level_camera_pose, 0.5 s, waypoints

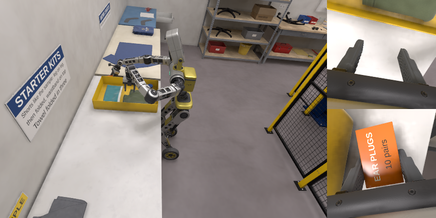R -451 1172 1670, -49 85 -21, -40 0 92, 54. L -181 947 1200, -5 100 0, 100 5 1, 60. Base. Camera 2010, 7 68 73, 99 -11 0
R387793668451585479460500592054 L455737550495600500600505501060 B500500500

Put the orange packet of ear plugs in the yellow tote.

R398763667448585491483500598049
